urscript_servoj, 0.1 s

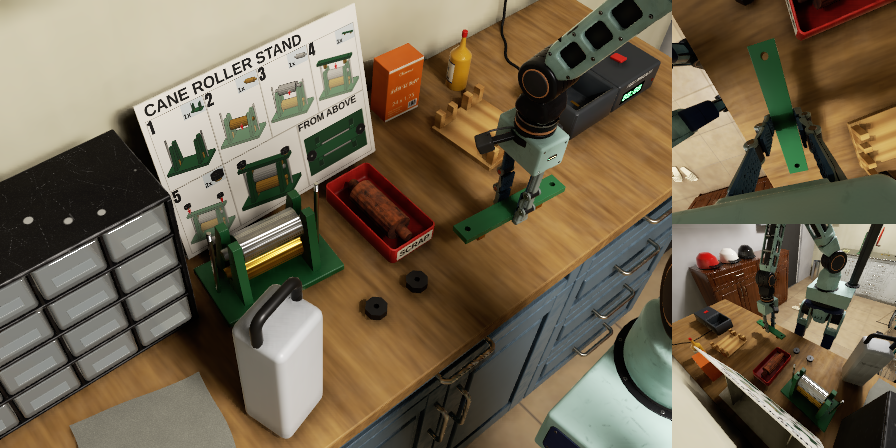R joints 49 37 25 121 -32 29 -79, 394 -189 901, 0 0 -100, 98 -18 0, 35. Torso joints 430. Base. Camera -9 615 1876, 45 -44 -77, -68 -73 1
servoj([0.8517, 0.6471, 0.4390, 2.1062, -0.5626, 0.5045, -1.3758])
rq_move(190)
set_torso([0.430])
set_base([0.000, 0.000, 0.0000])

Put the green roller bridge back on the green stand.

servoj([0.8859, 0.5721, 0.5053, 2.1087, -0.5002, 0.5811, -1.4088])
rq_move(253)
